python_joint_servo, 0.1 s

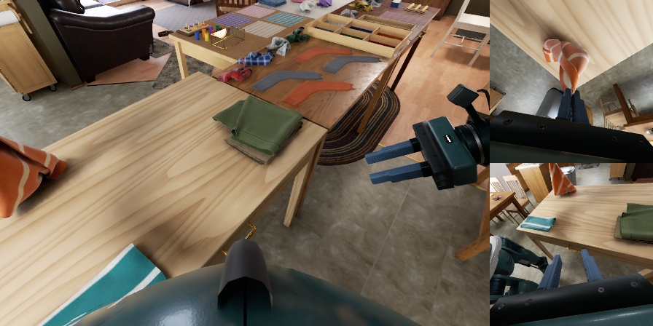R joints 105 86 -115 116 -41 51 -73, 387 -236 1101, 15 80 -58, 98 -18 0, 38. L joints 91 71 -77 66 66 -94 -104, 483 629 1145, 10 33 -94, -99 12 -7, 4. Torso joints 496. Base. Head 0 48. Camera 108 0 1422, 67 0 -74, 0 -100 0
right.servo_j([1.832, 1.497, -2.012, 2.031, -0.723, 0.895, -1.266])
right.gripper.move(0.038)
left.servo_j([1.588, 1.233, -1.351, 1.155, 1.155, -1.646, -1.816])
left.gripper.move(0.004)
torso.move(0.496)
base.move(0.000, 0.000, 0.000)
head.move(0.001, 0.837)

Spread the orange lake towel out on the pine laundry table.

right.servo_j([1.844, 1.500, -2.003, 2.033, -0.725, 0.908, -1.248])
left.servo_j([1.718, 1.200, -1.419, 1.189, 1.229, -1.729, -1.765])
left.gripper.move(0.000)
torso.move(0.489)
head.move(0.002, 0.837)
